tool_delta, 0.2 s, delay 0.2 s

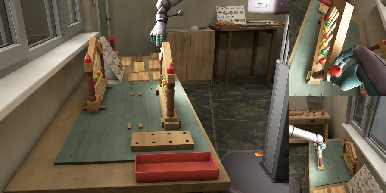R 86 245 1353, 5 99 10, -34 11 -93, 23, tips 14 27 125, 24 64 126, 6 65 125, -10 43 56, -22 42 51. Base. Camera 510, -1 35 94, 100 3 0

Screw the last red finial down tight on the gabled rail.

R500499500499501517510t500494500i500506500m500506500r500499500l500500500 B500500500
